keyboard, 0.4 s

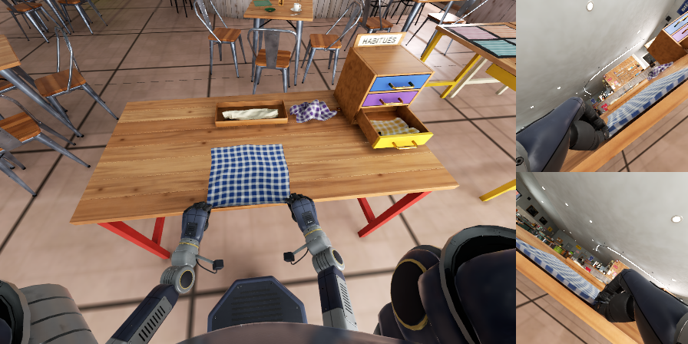R 116 643 325, -23 64 73, -19 -77 61, 0, tips 15 43 125, 20 53 126, 4 49 125, -12 45 120, -27 49 109. L -177 640 295, 8 64 76, -7 77 -64, 0, tips 15 -44 124, 18 -53 126, 3 -47 125, -13 -47 122, -28 -49 109. Base. Head -6 54. Camera 662, 0 81 58, 100 0 0

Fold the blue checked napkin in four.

R> a1 r1 w1 thumb 0 4 -3 index 0 -3 -1 middle 0 -2 -1 L> r1 thumb 1 -4 -3 index 0 3 -1 middle 0 1 0
